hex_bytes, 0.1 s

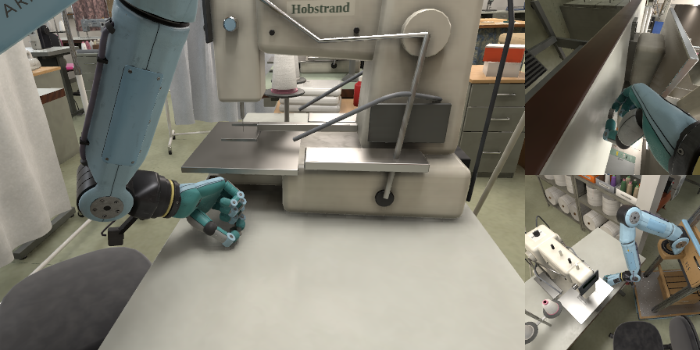R -45 357 535, 80 58 -18, 22 0 97, 8, tips 17 29 107, 18 61 108, 6 44 74, -10 40 66, -21 39 60. Camera 361, -1 42 91, 100 3 0

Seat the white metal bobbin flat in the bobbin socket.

800800800800800800F058028227F680D7DF7F78008008008017FD7E67F38007E6
